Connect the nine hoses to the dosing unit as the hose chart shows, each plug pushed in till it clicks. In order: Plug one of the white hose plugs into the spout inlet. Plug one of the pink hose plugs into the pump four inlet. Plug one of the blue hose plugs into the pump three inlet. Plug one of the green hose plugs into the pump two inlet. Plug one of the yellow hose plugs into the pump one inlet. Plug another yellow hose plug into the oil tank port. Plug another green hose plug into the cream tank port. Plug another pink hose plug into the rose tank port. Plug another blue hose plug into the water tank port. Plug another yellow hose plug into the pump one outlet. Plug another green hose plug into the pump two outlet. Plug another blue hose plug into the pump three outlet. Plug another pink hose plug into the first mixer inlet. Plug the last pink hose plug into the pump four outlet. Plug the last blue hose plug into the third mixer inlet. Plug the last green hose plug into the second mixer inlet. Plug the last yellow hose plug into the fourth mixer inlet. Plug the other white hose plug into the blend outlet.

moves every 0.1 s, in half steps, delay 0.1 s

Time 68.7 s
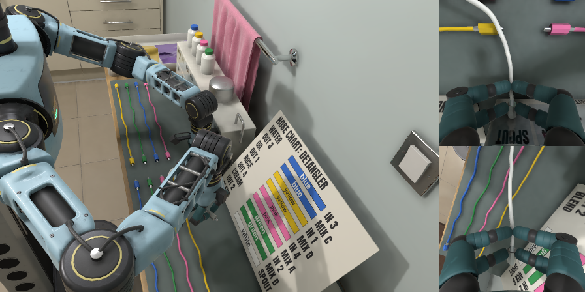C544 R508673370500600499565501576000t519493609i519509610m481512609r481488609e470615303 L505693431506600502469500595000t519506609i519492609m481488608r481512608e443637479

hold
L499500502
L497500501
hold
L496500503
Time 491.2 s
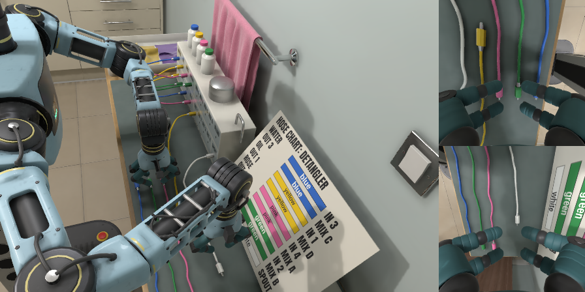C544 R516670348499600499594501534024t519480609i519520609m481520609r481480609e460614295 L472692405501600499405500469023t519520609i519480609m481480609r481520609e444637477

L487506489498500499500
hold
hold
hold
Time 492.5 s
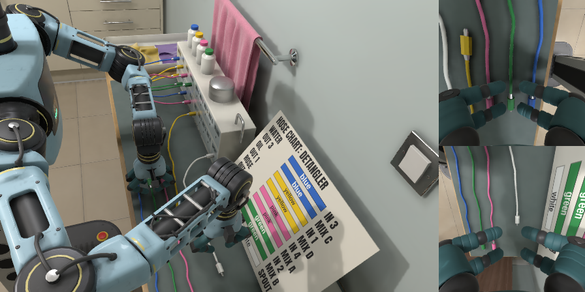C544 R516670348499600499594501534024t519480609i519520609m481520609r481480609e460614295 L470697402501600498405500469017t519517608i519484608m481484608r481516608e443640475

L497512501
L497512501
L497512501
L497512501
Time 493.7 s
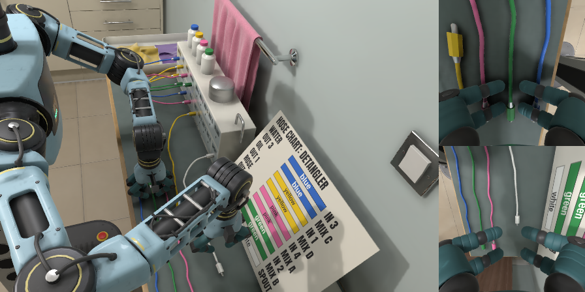C544 R516670348499600499594501534024t519480609i519520609m481520609r481480609e460614295 L470702402501600498405500469018t519517609i519483609m481483609r481516608e442642474

hold
hold
Lr500501501
hold
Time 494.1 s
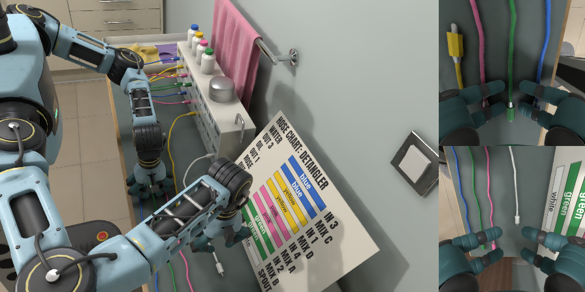C544 R516670348499600499594501534024t519480609i519520609m481520609r481480609e460614295 L470702402501600498405500469018t519517609i519483609m481483609r481517609e442642474

hold
Lr500501500
Lt500495500i500505500m500505500r500495500
hold
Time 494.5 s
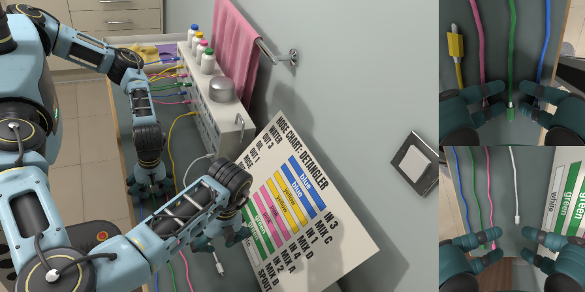C544 R516670348499600499594501534024t519480609i519520609m481520609r481480609e460614295 L470701402501600498405500469018t519517609i519483609m481483609r481517609e442642474

Lt500495500i500505500m500505500r500495500
Lt500495500i500505500m500505500r500495500
Lt500495500i500505500m500500499r500500499
Lt500495500i500505500r500501500
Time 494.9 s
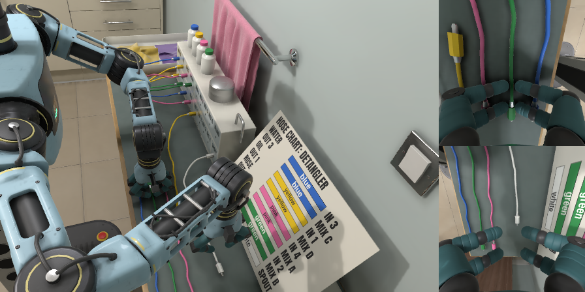C544 R516670348499600499594501534024t519480609i519520609m481520609r481480609e460614295 L470701402501600498405500469005t519510609i519489609m481487610r481512610e442642474

Lt500495500i500505500
L497502501t500500499i500501499m500503499r500498499
Lt500499498i500502497m500505498r500495498
Lt500499498i500503497
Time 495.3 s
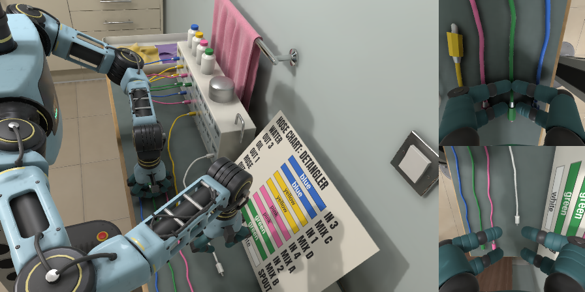C544 R516670348499600499594501534024t519480609i519520609m481520609r481480609e460614295 L470702402501600498405500469000t519507609i519492610m481487609r481513609e442642474

L497502501
hold
hold
L499502502
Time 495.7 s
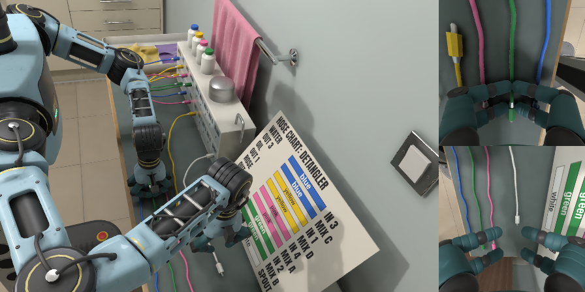C544 R516670348499600499594501534024t519480609i519520609m481520609r481480609e460614295 L470702402501600498405500469000t519507608i519493609m481488609r481512609e442642474

hold
hold
L497502501
Lt500498499i500504498m500505498r500495498
Lm500506497
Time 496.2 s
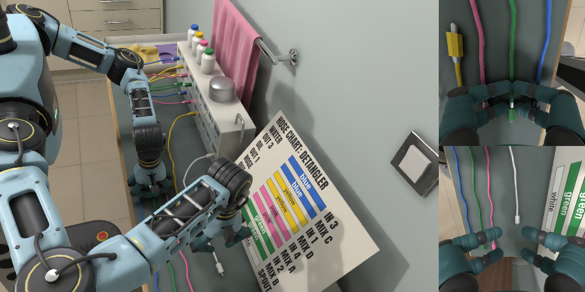C544 R516670348499600499594501534024t519480609i519520609m481520609r481480609e460614295 L470702402501600498405500469000t519507608i519493609m481488609r481512609e442642474

hold
Lt500497498i500504497
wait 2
L498492499i500505497m500507497r500494497
L498484499t500496498i500506496m500508496r500492496
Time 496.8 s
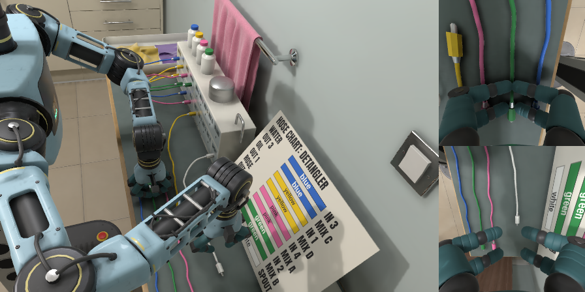C544 R516670348499600499594501534024t519480609i519520609m481520609r481480609e460614295 L470702402501600499405500469000t519507608i519493609m481488609r481512609e442642474

L499476497
L498474499t500496497m500508495
L497478501i500506495
L498482504
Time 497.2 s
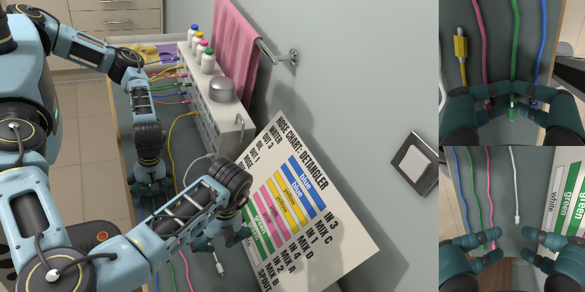C544 R516670348499600499594501534024t519480609i519520609m481520609r481480609e460614295 L470699401501600498405500469000t519507609i519493609m481488609r481512609e443641474

L496484509
L492486516
L489488528
L485488537500502500500
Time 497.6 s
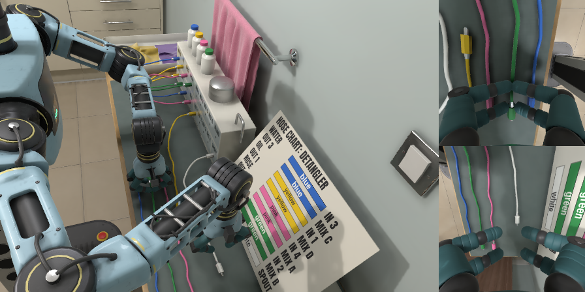C544 R516670348499600499594501534024t519480609i519520609m481520609r481480609e460614295 L470696403501600498405500469000t519507608i519493609m481488609r481512609e443640476

L481488549500504500500
L477488558500506500500
L473490569500506500500
L470492577501506503500
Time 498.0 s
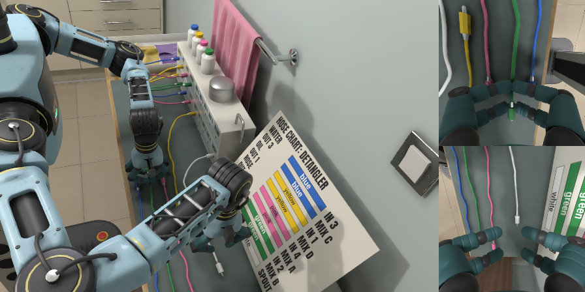C544 R516670348499600499594501534024t519480609i519520609m481520609r481480609e460614295 L467694410501600498404501470000t519507608i519493609m481488609r481511609e441640484

L469492583501508503500e468486576
L468492585501510503500
L469494578502512501500
L473496571502514501500
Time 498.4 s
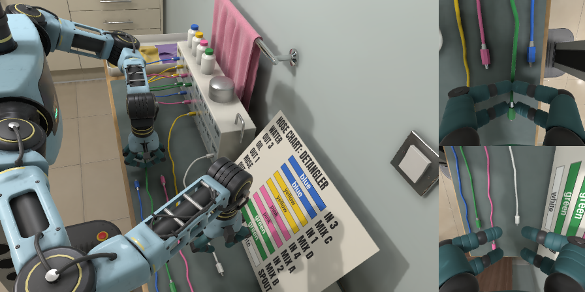C544 R516670348499600499594501534024t519480609i519520609m481520609r481480609e460614295 L463693423501600498403500475000t519507608i519493609m481488609r481511609e435638497

L479496563502516501500
L483496558502520501500
L487496556502526501500
L489496555502532501500
